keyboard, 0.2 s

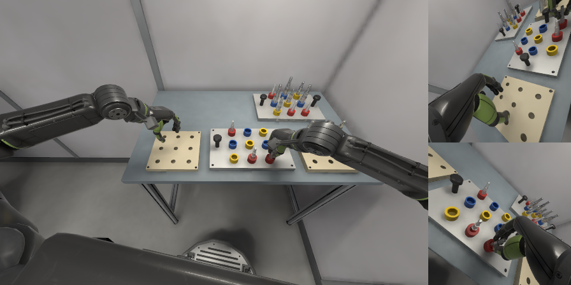R 218 469 337, 0 100 0, -13 0 99, 4, tips 15 38 125, 24 57 125, 6 57 125, -10 43 56, -22 42 51. L -163 423 386, 1 100 0, -59 1 -81, 46, tips 15 -16 124, 23 -78 126, 7 -77 125, -10 -41 66, -21 -39 59. Base. Camera 550, 0 77 63, 100 0 0

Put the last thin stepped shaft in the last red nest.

R> f4 x4
